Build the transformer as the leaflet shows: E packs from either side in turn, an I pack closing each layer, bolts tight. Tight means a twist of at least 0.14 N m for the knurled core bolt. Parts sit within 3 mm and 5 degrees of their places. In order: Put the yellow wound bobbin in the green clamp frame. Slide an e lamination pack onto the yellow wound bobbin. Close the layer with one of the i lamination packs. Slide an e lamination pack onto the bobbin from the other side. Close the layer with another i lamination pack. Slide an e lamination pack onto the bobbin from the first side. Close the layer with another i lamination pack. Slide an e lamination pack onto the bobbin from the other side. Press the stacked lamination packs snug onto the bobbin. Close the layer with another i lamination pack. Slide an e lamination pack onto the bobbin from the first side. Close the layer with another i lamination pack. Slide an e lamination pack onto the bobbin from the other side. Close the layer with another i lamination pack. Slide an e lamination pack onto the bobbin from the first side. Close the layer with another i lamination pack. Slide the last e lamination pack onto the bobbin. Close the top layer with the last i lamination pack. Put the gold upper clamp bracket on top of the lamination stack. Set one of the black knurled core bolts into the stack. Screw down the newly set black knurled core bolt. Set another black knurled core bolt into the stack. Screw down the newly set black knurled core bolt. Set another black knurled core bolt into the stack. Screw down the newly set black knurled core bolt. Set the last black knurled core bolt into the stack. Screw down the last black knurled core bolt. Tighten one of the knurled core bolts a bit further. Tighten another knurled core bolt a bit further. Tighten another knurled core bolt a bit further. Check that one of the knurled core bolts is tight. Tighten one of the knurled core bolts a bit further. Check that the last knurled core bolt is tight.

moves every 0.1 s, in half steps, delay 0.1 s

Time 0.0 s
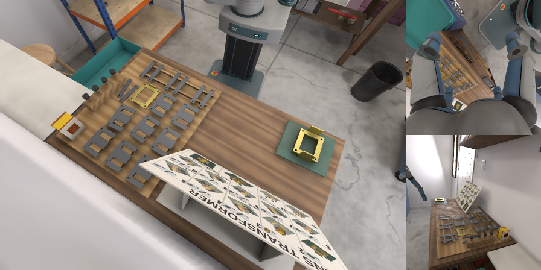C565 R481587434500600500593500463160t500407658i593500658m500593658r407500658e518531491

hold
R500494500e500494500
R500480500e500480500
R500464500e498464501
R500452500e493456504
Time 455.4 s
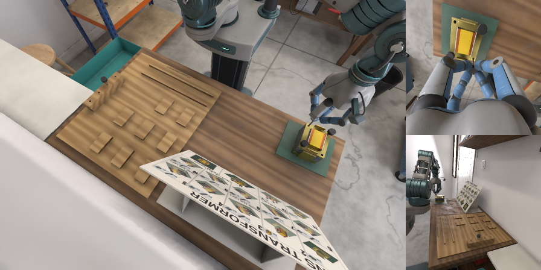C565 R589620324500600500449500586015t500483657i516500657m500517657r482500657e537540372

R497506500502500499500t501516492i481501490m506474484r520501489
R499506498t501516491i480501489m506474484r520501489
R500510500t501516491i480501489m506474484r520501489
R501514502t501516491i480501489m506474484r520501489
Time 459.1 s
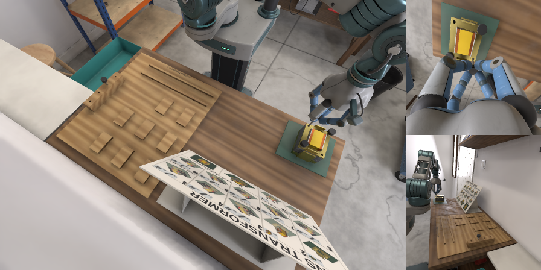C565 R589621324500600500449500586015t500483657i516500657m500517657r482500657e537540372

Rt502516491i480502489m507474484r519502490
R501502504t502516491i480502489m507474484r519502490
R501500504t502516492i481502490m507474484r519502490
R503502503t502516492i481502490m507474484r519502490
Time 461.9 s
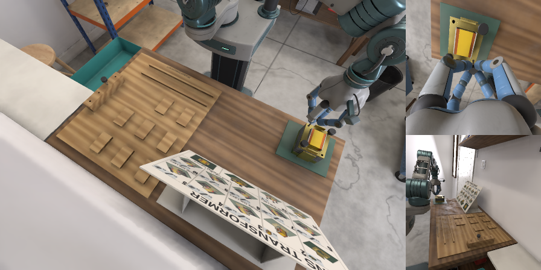C565 R589625325499600497450502586015t500483656i516500657m500517657r482500657e538540373

R500508500t502516492i480502489m507474484r520502489
R500510500t502516491i480502489m507474484r520502489
R500508500t502516491i480502489m507474484r520502489
R500508500t502516491i480502489m507474484r520502489
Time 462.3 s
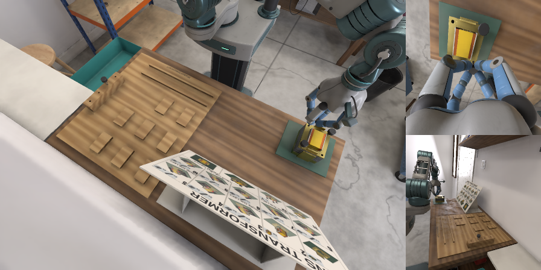C565 R589627324499600497450502586015t500483657i516500657m500517657r482500657e538541373

R500508500498500501500t502516491i480502489m507474484r520502489
R500508500t502514492i480502488m507475484r518502490
R500508500t502513493i482501490m507476485r517502491
R497508500t502513493i482501490m507477485r516502491
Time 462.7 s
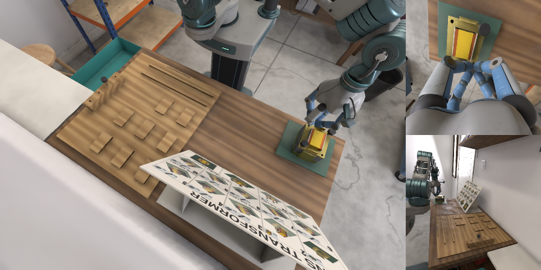C565 R589628324499600496449503586009t500486655i513500656m500514655r485500656e539541373

R498508501t502513493i483501490m507477486r516502491
R500508500t502513493i483501490m507478486r517502491
R500510500t502514493i483501491m507478486r517502491
R500510500t502513493i483501490m507477486r517502491
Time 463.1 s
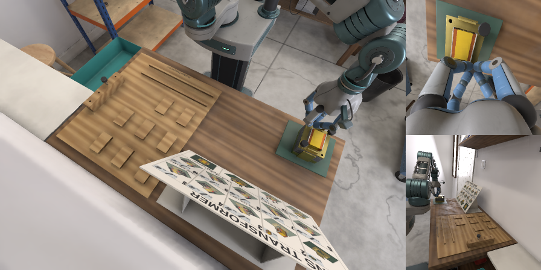C565 R589630324499600496450503587009t500485656i514500656m500514655r485500656e539542373

R503510503t502514492i481501489m507478486r516502491
R501512502502498499500t502515492i482501490m507478486r516502491
Rt502515492i484501491m507478486r517502491
R500510500502500499500t502515492i484501491m507478486r517502490
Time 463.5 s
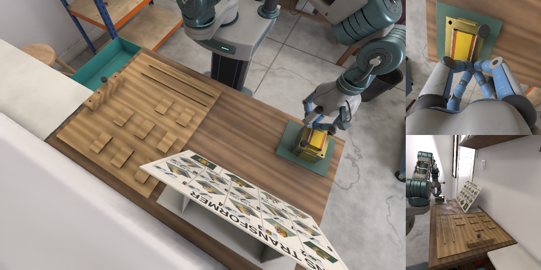C565 R588630324500600496449503586011t500484656i515500657m500515656r484500656e538542372

Rt502515492i483501491m507477486r517501491
R500510500t502516492i481501489m507477486r518501490
R500508500503500500500t502516492i481501490m507477486r518501490
R502500499500500500500t502516491i482501490m507476486r519501490
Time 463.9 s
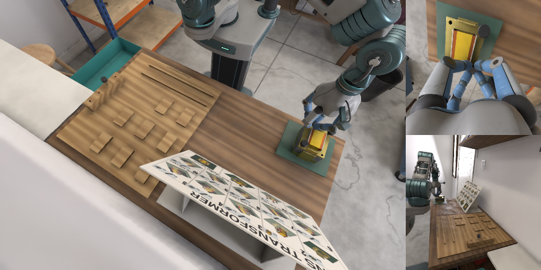C565 R588630324500600497450503586013t500483657i516500657m500516656r482500656e538542372

Rt502517491i483501491m507476486r519501490
Rt502517491i480501489m507476485r519501490
Rt502517491i479501488m507476485r519501490
Rt502517491i479501488m507476485r519501490
R500500500t502517491i480501489m507476485r519501490
Rt502517491i480501489m508476485r519501490
Rt502517490i479501488m508476485r519501489
Rt502517490i479501488m508476485r519501489
Rt501511494i486501493m503484491r513501494
Rt500503499i497500499m501496499r503500499
R502502499t500499500i502500500m500502500r498500500
Rt500497500i504500500m500504500r496500500
